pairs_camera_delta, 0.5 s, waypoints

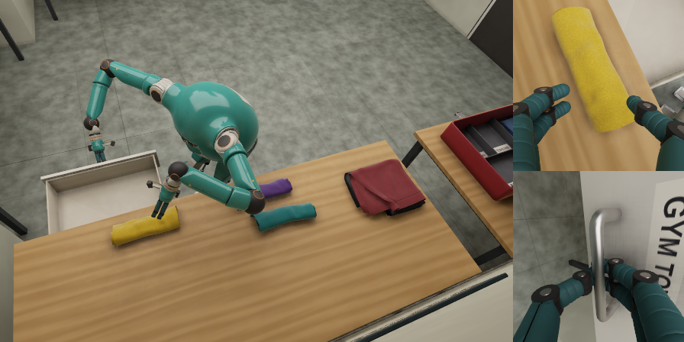R -776 -12 1676, 21 96 16, 29 9 -95, 0, tips 0 -4 143, 12 0 144, -12 1 144. L -388 145 1312, -47 61 64, 7 -69 72, 66, tips 0 42 145, 12 -41 147, -12 -41 147. Base. Camera 2130, 8 -55 -83

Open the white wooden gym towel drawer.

R: position x=-5 y=-14 z=+7 rotation rx=+0.2 ry=+0.0 rz=+0.0 thumb thumb_x=+0 thumb_y=+21 thumb_z=-14 index index_x=+0 index_y=-16 index_z=-10 middle middle_x=+0 middle_y=-15 middle_z=-9 | L: position x=+0 y=+0 z=+0 grip=-1 thumb thumb_x=+0 thumb_y=+0 thumb_z=+0 index index_x=+0 index_y=+0 index_z=+0 middle middle_x=+0 middle_y=+0 middle_z=+0 | base forward=+0 left=+0 turn_left=+0.0
